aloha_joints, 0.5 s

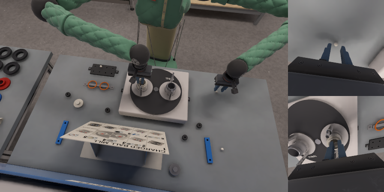R joints 98 25 -96 108 -84 85 -106, 688 49 153, 0 0 -100, 14 -99 0, 12. L joints 115 86 -125 127 85 -81 48, 545 494 45, 0 0 -100, 14 -99 0, 30. Torso joints 587. Base. Camera 1129 196 903, -43 -12 -89, -28 96 0
[2.006, 1.508, -2.190, 2.210, 1.477, -1.406, 0.843, 0.28, 1.710, 0.445, -1.674, 1.880, -1.472, 1.488, -1.857, 0.11, 0.587, 0.000, 0.000, 0.000]

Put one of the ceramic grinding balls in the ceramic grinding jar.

[1.972, 1.500, -2.199, 2.203, 1.453, -1.370, 0.848, 0.28, 1.705, 0.444, -1.677, 1.881, -1.477, 1.484, -1.855, 0.00, 0.587, 0.000, 0.000, 0.000]
